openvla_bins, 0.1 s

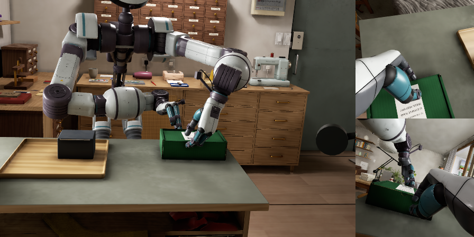R 5 45 1634, 30 84 -45, -1 -47 -88, 3, tips 21 41 153, 24 75 155, 9 54 93. L 41 69 1456, -54 57 62, -7 -76 65, 16, tips 21 -33 153, 22 -85 155, 9 -54 93. Base. Camera 1361, 6 -97 -24

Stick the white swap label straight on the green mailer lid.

128 128 128 128 128 128 9 128 128 128 128 128 128 128 128 128 128 127 130 128 128 128 34 128 128 128 128 128 128 128 128 128 128 128 128
